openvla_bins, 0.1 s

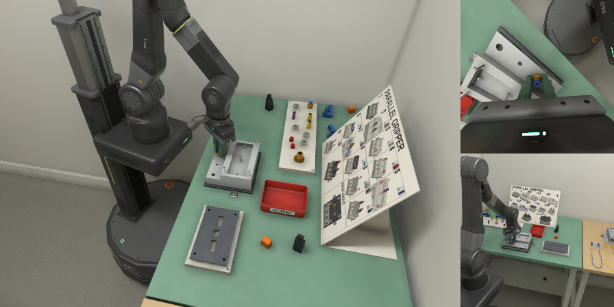R -33 -7 1071, 1 73 68, -57 -56 61, 20. Base. Camera 774, -1 -73 -68

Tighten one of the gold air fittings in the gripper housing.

128 128 128 128 160 157 1 128 128 128
